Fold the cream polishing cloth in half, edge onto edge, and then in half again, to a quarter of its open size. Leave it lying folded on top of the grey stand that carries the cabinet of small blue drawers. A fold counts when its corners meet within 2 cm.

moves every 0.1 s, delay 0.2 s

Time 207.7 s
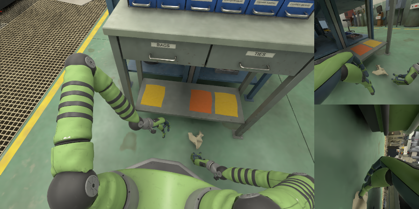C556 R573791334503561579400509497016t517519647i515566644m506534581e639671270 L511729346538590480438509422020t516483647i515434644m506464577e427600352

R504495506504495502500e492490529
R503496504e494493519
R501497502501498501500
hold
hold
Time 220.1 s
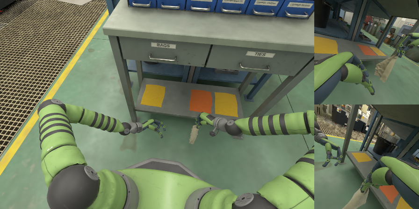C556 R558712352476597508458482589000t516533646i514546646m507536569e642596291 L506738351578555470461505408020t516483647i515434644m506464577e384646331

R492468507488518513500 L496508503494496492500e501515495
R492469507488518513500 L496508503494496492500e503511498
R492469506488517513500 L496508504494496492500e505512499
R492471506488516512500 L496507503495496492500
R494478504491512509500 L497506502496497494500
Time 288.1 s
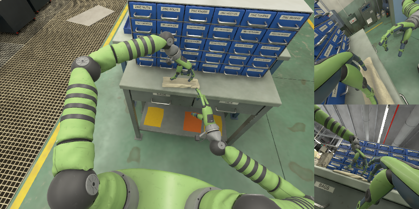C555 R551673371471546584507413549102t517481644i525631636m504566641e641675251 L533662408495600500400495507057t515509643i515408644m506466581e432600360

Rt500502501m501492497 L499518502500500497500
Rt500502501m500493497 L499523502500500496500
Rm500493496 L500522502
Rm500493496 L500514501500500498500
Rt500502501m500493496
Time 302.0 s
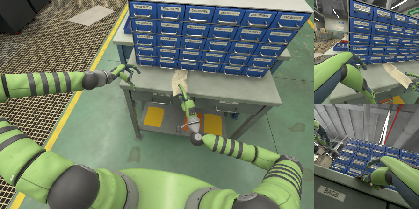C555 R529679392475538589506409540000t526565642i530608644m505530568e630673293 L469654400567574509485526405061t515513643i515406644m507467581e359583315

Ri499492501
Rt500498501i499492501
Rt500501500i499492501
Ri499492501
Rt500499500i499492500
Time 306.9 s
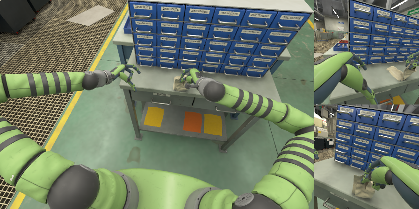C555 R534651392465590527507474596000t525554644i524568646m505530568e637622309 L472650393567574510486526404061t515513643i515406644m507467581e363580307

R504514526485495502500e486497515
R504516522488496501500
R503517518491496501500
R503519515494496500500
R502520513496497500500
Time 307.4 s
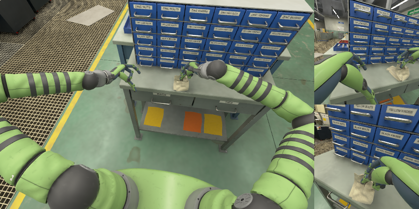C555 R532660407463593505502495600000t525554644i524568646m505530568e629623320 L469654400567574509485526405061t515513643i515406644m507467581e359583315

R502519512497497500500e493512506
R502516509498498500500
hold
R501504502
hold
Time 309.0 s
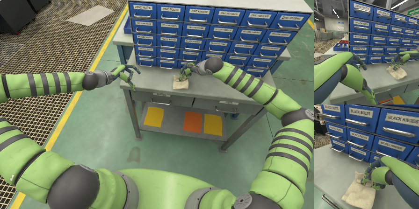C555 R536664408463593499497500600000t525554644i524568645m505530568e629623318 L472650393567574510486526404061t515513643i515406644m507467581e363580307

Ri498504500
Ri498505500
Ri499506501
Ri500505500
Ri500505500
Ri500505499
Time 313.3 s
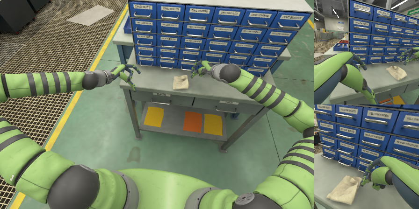C555 R547658410464591522506479598000t524548645i524577643m505530568e638627309 L469654400567574509485526405061t515513643i515406644m507467581e359583315

Ri499496500
Ri499496500
R499499498500501499500
R490502497503505496500
R480505495506510491500
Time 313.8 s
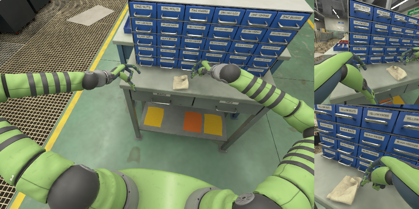C555 R547658410464591522506479598000t524548645i523571643m505530568e638627309 L469654400567574509485526405061t515513643i515406644m507467581e359583315

R472507495509514488500e476504529
R469508495511516487500e469505535
R471511497510517487500e464506538
R473513499509517487500e460505539
R478515502508517489500
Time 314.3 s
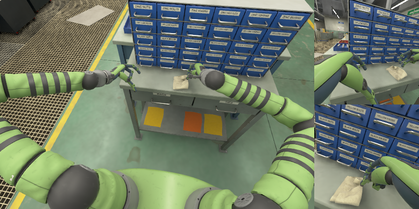C555 R539661410481592535518468593000t524548645i523570643m505530568e630628319 L469654400567574509485526405061t515513643i515406644m507467581e359583315

R483516505506517490500
R489514509504516493500
R493511511502514495500
R497507513501513497500
R501504514501512498500
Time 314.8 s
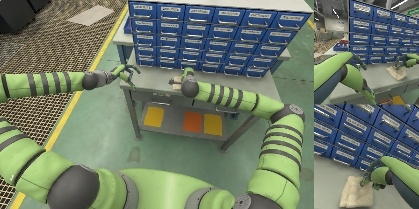C555 R537664407502590544534458584000t524548645i523570643m505530568e619626325 L472650393567574510486526404061t515513643i515406644m507467581e363580307

R503502514501513499500e479505513
R505500514501513500500e479505512
R506499513500514500500e481504511
R508498512500515500500e480503511
R509498511500515500500
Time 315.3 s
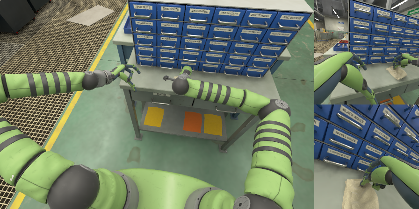C555 R535668419510590543548458577000t524548645i523570643m505530568e607631336 L469654400567574509485526405061t515513643i515406644m507467581e359584314

R509498509500514500500
R508498506
R505498503
hold
hold
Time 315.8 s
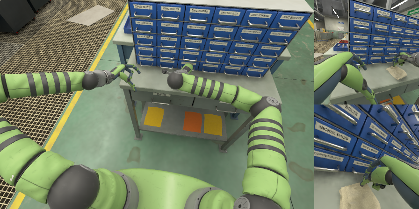C555 R538668422516590541558458569000t524548645i523570643m505530568e602631339 L469654400567574509485526405061t515513643i515406644m507467581e359583314

hold
R500495498500494503500
R499491497499488505500
R499489496498482508500e530501483
R497490496497479509500e531504481
R496495497496478510500
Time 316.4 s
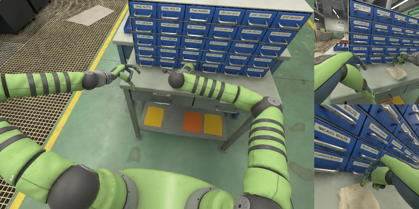C555 R538667422511590541555460573000t524548645i523570643m505530568e606630337 L469654400567574509485526405061t515513643i515406644m507467581e359583314

R495497498495478510500
R494500499495478510500
R494501500495478510500
R494503500495479510500e520510483
R494504500496481509500e515511486
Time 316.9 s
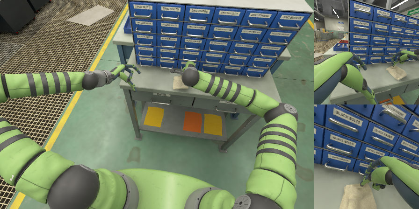C555 R534665421489593536536470589000t524548645i523570643m505530568e617632330 L469654400567574509485526405061t515513643i515406644m507467581e359584314

R495506500496484508500e512512488
R495508500497487506500
R497511500498491505500
R497512499
R498510499
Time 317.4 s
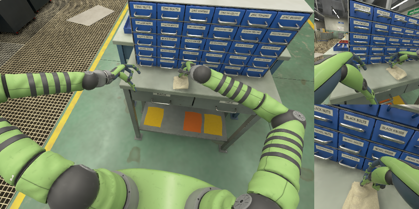C555 R531668421471592525516478596000t524548645i523570643m505530568e621635325 L469654400567574509485526405061t515513643i515406644m507467581e359584315

R498506500
R498502501
R497500501
R496499501
R496499501
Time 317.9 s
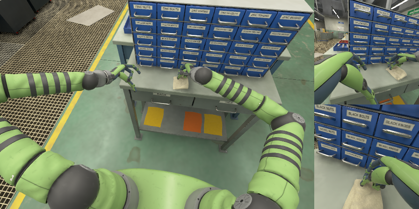C555 R530671421469592525515479597000t524548645i523570643m505530568e621637325 L469654400567574509485526405061t515513643i515406644m507467581e359584314

R497499501
hold
hold
hold
R501491498e499499501
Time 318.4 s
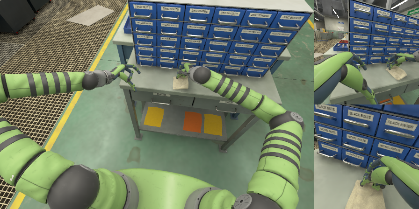C555 R529671422469592525515479597000t524548645i523570643m505530568e620637326 L469654400567574509485526405061t515513643i515406644m507467581e359584314

R502483497
R506476495500499500500
R512474493500498501500
R520475488500497501500e518489486
R529478484500497502500
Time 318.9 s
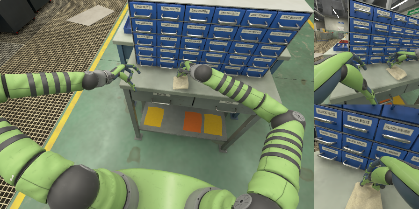C555 R530666421469592524514479597000t524548645i523570643m505530568e621634325 L469654400567574509485526405061t515513643i515406644m507467581e359583314

R537480479500496502500
R542483476500495502500e536494463
R546486473501494502500e537495458
R545489473500495502500e535497457
R534492479500496501500e525496468
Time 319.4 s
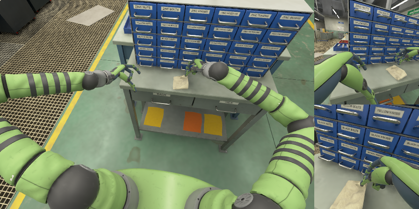C555 R547654407466591523508479597000t524548645i523570643m505530568e637627308 L472650393567574510486526404061t515513643i515406644m507467581e363580307

R520495487
hold
hold
hold
hold
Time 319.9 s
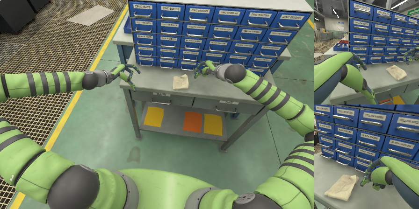C555 R551656408464591522506479598000t524548645i523570643m505530568e639629306 L469654400567574509485526405061t515513643i515406644m507467581e359583315

R488504509503505498500
R477509519506510496500e476511529
R467513526508514494500e466515540
R467516528508516493500e463516541
R472517524508514494500e464516536
R479518519507512495500
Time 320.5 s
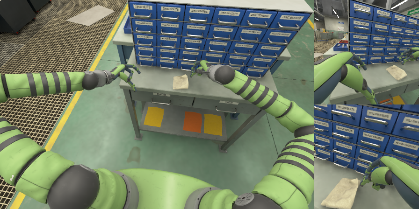C555 R544660416472591531516473595000t524548645i523570643m505530568e632633315 L469654400567574509485526405061t515513643i515406644m507467581e359584315

R487518513505509496500
R494517509503507497500
R500516506
R503515504
R505514503e499511498
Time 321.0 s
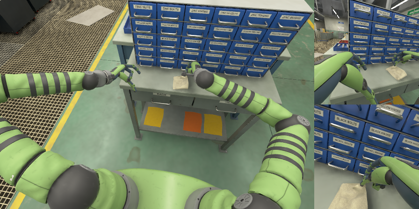C555 R539668422481590539526466590000t524548645i523570643m505530568e624637323 L468654400567574509485526405061t515513643i515406644m507467581e359584314

R506513502
R504509501
hold
hold
hold
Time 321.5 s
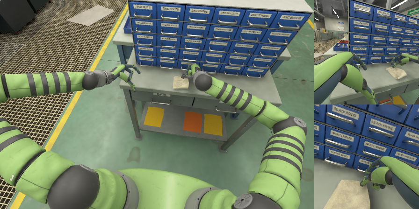C555 R541672423481590540526466590000t524548645i523570643m505530568e624640322 L469654400567574509485526405061t515513643i515406644m507467581e359584314

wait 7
R501499499
R501492498
R503484497500499501500
R506475493499497502500e509486495
R510471489498494503500e515485489
R517471482496491504500
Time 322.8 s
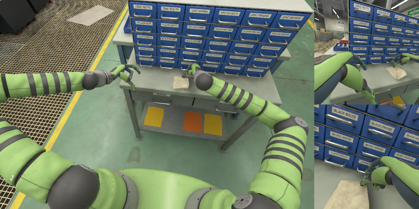C555 R542667422480590539525467591000t524548645i523570643m505530568e625638321 L469654400567574509485526405061t515513643i515406644m507467581e359584315

R523473476494487506500
R530474469492484507500e537478461
R533477467491482507500e537480457
R525483473493486506500e527484467
Re515489481
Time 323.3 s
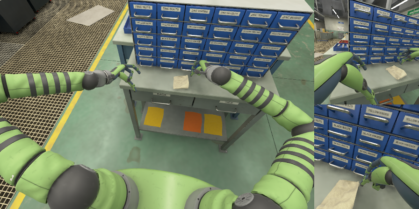C555 R551658412468591526510476597000t524548645i523570643m505530568e636631310 L469654400567574509485526405061t515513643i515406644m507467581e359584314

R506495493498496502500
hold
hold
hold
R507494490t491477501i500487500m500494519
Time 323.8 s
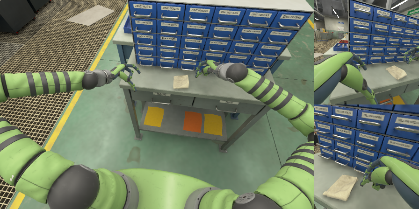C555 R553656409464591522506479598000t524548645i523570643m505530568e640627305 L469653400567574509485526405061t515513643i515406644m507467581e359583314

R515490482t491471501i500492500m500519567e512496481
R522485474t493470501i500501500m501534569e517494472
R524484472t497477499i500512500m501548548e518493469
R524483471t499480498i500516500m501530514e517491469
R524483471t500481497i500517500m500522504e517490467 L500500499
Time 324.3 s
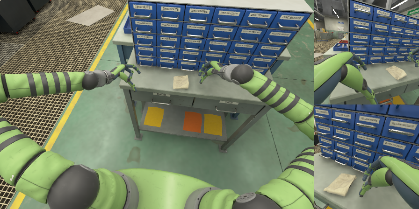C555 R559652402464591522506479598040t515512646i523571644m506565641e644626298 L469654400567574509485526405061t515513643i515406644m507467581e359584315

R524483471t500483497i500515500m500520501e515490468
R523483473m500516501e515490467
R517489480
R510492488
Rt500499500
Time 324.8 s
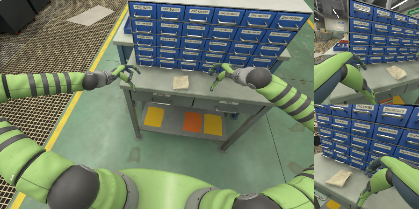C555 R571643386464591522505478598079t515494644i523588644m506588644e655619280 L472650393567574510486526404061t515513643i515406644m507467581e363580307

hold
hold
hold
hold
hold
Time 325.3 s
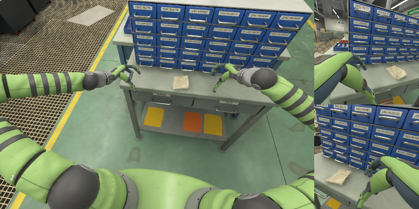C555 R572643385464591522505479598080t515493644i523588644m506588644e655618279 L472650393567574510486526404061t515513643i515406644m507467581e363580307

hold
hold
hold
hold
hold
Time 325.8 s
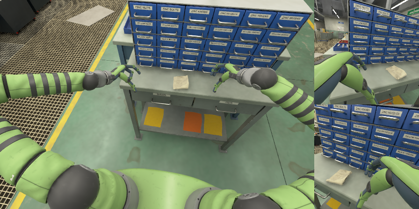C555 R572643386464591522505479598080t515493644i523588644m506588644e655618279 L472650393567574510486526404061t515513643i515406644m507467581e363580307

done
